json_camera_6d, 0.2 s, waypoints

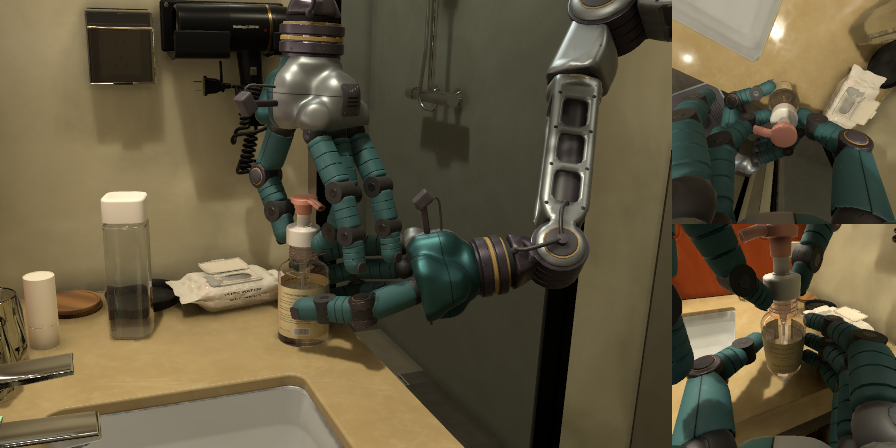R -35 100 1005, -99 16 1, -3 -26 97, 65, tips 0 -48 231, 37 44 234, 0 45 234, -37 45 234. L -44 8 978, -5 97 23, -74 -19 64, 38, tips 0 35 231, 37 -124 232, 0 -31 235, -37 -124 232. Camera 424, 2 -97 -26
{"right": {"position": [-0.035, 0.100, 1.005], "rotation": [-0.160, -0.952, -0.259, -0.033, -0.258, 0.966], "gripper": 0.065, "thumb": [0.000, -0.048, 0.231], "index": [0.037, 0.044, 0.234], "middle": [0.000, 0.045, 0.234], "ring": [-0.037, 0.045, 0.234]}, "left": {"position": [-0.044, 0.008, 0.978], "rotation": [-0.669, 0.139, -0.730, -0.742, -0.194, 0.642], "gripper": 0.038, "thumb": [0.000, 0.035, 0.231], "index": [0.037, -0.124, 0.232], "middle": [0.000, -0.031, 0.235], "ring": [-0.037, -0.124, 0.232]}}

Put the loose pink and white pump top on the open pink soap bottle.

{"right": {"position": [-0.035, 0.100, 1.004], "rotation": [-0.152, -0.952, -0.266, -0.039, -0.263, 0.964], "gripper": 0.050, "thumb": [0.000, -0.027, 0.226], "index": [0.037, 0.034, 0.232], "middle": [0.000, 0.033, 0.232], "ring": [-0.037, 0.032, 0.232]}, "left": {"position": [-0.044, 0.011, 0.978], "rotation": [-0.668, 0.138, -0.731, -0.742, -0.198, 0.641], "gripper": 0.024, "thumb": [0.000, 0.027, 0.229], "index": [0.037, -0.124, 0.232], "middle": [0.000, -0.018, 0.231], "ring": [-0.037, -0.124, 0.232]}}
